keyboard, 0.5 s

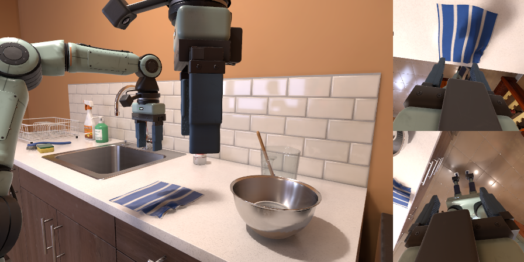R 1 44 277, 0 100 0, 14 0 -99, 94. L -139 149 700, 0 100 0, 78 0 -63, 60. Camera 317, 0 15 99, 100 -1 0

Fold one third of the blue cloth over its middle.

L> a1 f61 w63 e12 x18
